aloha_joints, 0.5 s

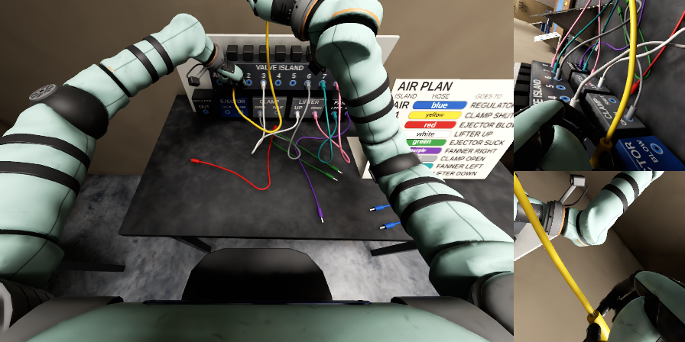R joints 62 25 -19 111 43 -55 -49, 591 -21 421, 99 7 9, -8 99 11, 3, tips 14 27 90, 15 48 91, 5 38 52. L joints 85 37 -61 60 114 -67 -45, 667 76 171, 44 8 -90, -1 100 8, 3, tips 15 -27 90, 16 -49 91, 5 -38 53. Torso joints 258. Base. Head 0 52. Camera 124 0 519, 52 0 -85, 0 -100 0
[1.490, 0.654, -1.071, 1.050, 1.986, -1.171, -0.790, 0.04, 0.015, -0.027, 0.090, 0.016, -0.049, 0.091, 0.005, -0.038, 0.053, 1.079, 0.444, -0.334, 1.935, 0.759, -0.967, -0.849, 0.04, 0.014, 0.027, 0.090, 0.015, 0.048, 0.091, 0.005, 0.038, 0.052, 0.258, 0.000, 0.000, 0.000, 0.001, 0.908]

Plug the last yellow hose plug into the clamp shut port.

[1.498, 0.630, -1.063, 0.994, 1.999, -1.184, -0.821, 0.00, 0.017, -0.039, 0.084, 0.017, -0.038, 0.085, 0.005, -0.038, 0.053, 1.080, 0.444, -0.335, 1.930, 0.759, -0.963, -0.852, 0.00, 0.015, 0.034, 0.086, 0.016, 0.042, 0.088, 0.005, 0.038, 0.052, 0.258, 0.000, 0.000, 0.000, 0.002, 0.908]
